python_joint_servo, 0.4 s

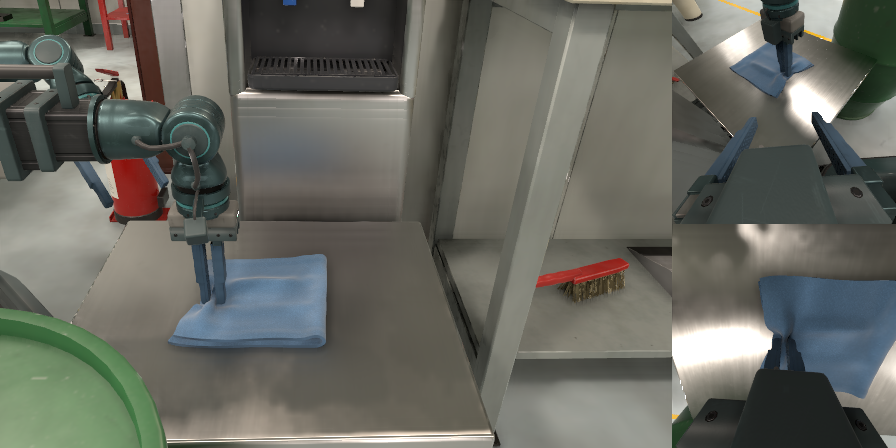R joints 43 14 28 0 -90 -88, 371 -473 447, 0 0 -100, 70 -71 0, 9. L joints -38 7 14 43 -61 -63, 381 -274 532, 0 -77 -64, -100 0 0, 80. Torso joints 195. Camera 56 -971 909, 64 57 -52, 68 -74 3
right.servo_j([0.755, 0.014, 0.028, -0.001, -1.572, -1.537])
right.gripper.move(0.009)
left.servo_j([-0.670, 0.007, 0.014, 0.750, -1.072, -1.101])
left.gripper.move(0.080)
torso.move(0.195)

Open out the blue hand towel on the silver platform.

right.servo_j([0.755, 0.013, 0.027, 0.002, -1.584, -1.537])
right.gripper.move(0.006)
left.servo_j([-0.670, 0.008, 0.015, 0.750, -1.072, -1.100])
torso.move(0.194)
